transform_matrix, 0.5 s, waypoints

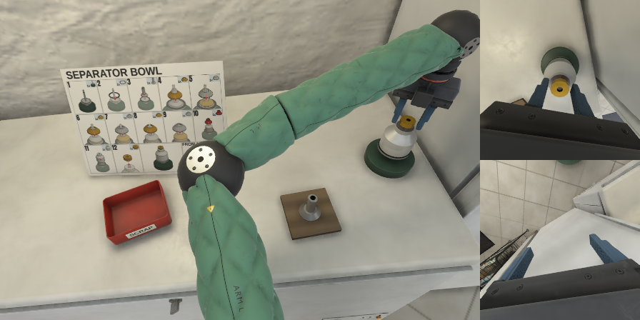R 692 -263 238, 0 0 -100, 0 100 0, 110. L 853 115 153, -1 0 -100, -27 -96 0, 43. Camera 285 348 662, 59 21 -78, 24 -97 -8
right matrix: -1.000 0.000 -0.002 0.692 0.000 1.000 0.000 -0.263 0.002 0.000 -1.000 0.238; gripper: 0.110
left matrix: 0.962 -0.274 -0.005 0.853 -0.274 -0.962 0.003 0.115 -0.006 -0.001 -1.000 0.153; gripper: 0.043

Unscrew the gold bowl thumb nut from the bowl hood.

right matrix: -1.000 0.000 -0.001 0.692 0.000 1.000 -0.001 -0.263 0.001 -0.001 -1.000 0.238
left matrix: 0.929 -0.370 0.004 0.853 -0.370 -0.929 0.000 0.115 0.003 -0.001 -1.000 0.153; gripper: 0.003
